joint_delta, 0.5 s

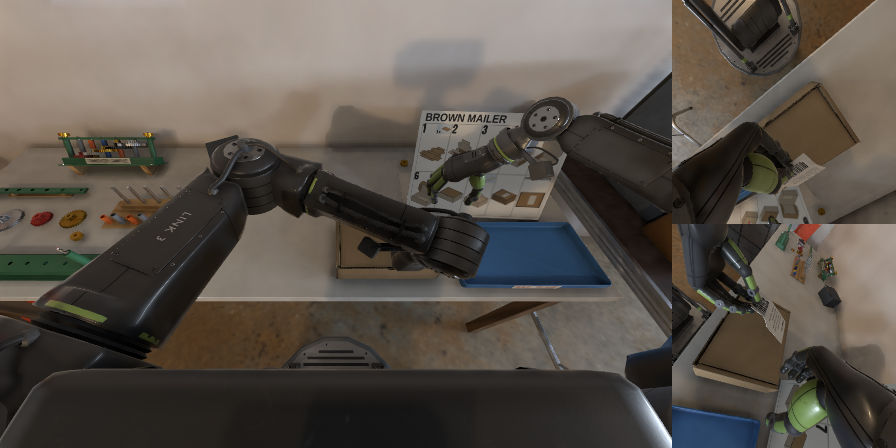R joints 85 64 -86 95 109 -69 -48, 465 -285 873, -4 -13 -99, 26 96 -14, 60, tips 15 10 125, 22 84 125, 4 85 125, -13 84 121, -27 87 109. L joints 84 -14 -96 102 57 -100 -66, 370 -133 871, 91 1 -41, 41 0 91, 0, tips 14 -41 123, 20 -50 125, 2 -51 125, -12 -47 122, -27 -49 109. Torso joints 340. Base. Head 0 55. Camera 94 -3 1298, 57 0 -82, 0 -100 0

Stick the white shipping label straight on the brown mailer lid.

R498500499500499502499501t500500500i500500500m500500500r500500500 L458508503483476503475500t502474487i498521489m502509495r500500500l500500500 T502 B500500500 E500500
